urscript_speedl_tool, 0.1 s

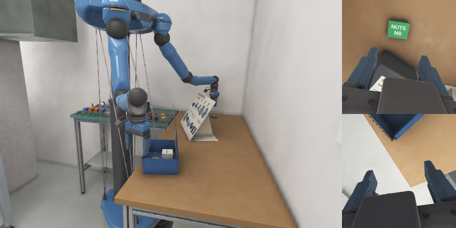R -131 365 806, -2 100 5, 86 4 -52, 80. L 400 379 1857, 3 100 0, 17 0 -99, 68. Base. Camera 507, 1 25 97, 100 -3 0

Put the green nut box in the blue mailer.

speedl(in_tool([0.000, 0.000, 0.000, 0.00, 0.00, 0.00]), a=5) # right
rq_move(37) # right
speedl(in_tool([0.037, -0.003, 0.132, 0.04, 0.23, -0.06]), a=5) # left
rq_move(70) # left
set_base([0.000, 0.000, 0.00])
